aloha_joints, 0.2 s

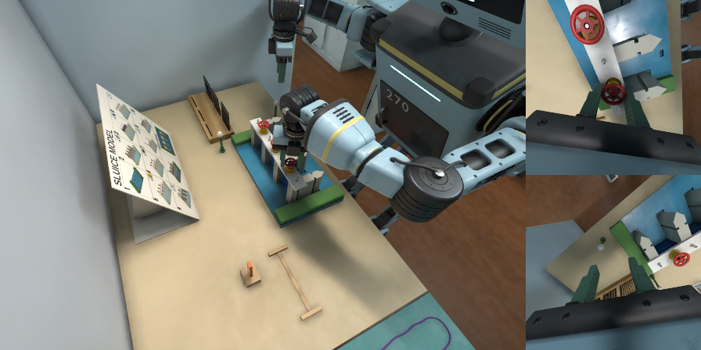R joints 116 75 -72 130 -78 104 81, 362 -334 236, 1 0 -100, 41 91 0, 48. L joints 114 6 -87 85 88 -93 137, 484 -37 154, 0 0 -100, -85 53 0, 36. Torso joints 420. Base. Camera 789 382 757, -28 -54 -79, -90 44 1
[1.986, 0.107, -1.510, 1.482, 1.540, -1.625, 2.382, 0.33, 2.020, 1.309, -1.249, 2.275, -1.364, 1.813, 1.414, 0.44, 0.420, 0.000, 0.000, 0.000]

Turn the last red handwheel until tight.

[1.985, 0.107, -1.508, 1.483, 1.538, -1.627, 2.260, 0.30, 2.020, 1.309, -1.249, 2.276, -1.364, 1.813, 1.414, 0.44, 0.420, 0.000, 0.000, 0.000]
